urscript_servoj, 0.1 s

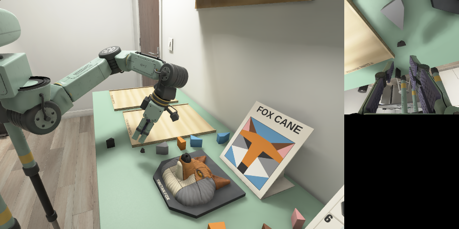R joints -42 108 83 113 -129 -109 133, 545 -77 935, -40 22 -89, -48 -88 0, 33. Torso joints 611. Base. Camera 426 -663 1311, 34 83 -45, 93 -37 2
servoj([-0.7356, 1.8928, 1.4451, 1.9759, -2.2575, -1.8938, 2.3295])
rq_move(184)
set_torso([0.611])
set_base([0.000, 0.000, 0.0000])

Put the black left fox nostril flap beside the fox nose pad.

servoj([-0.7385, 1.8956, 1.4547, 1.9878, -2.2451, -1.8773, 2.3383])
set_torso([0.610])
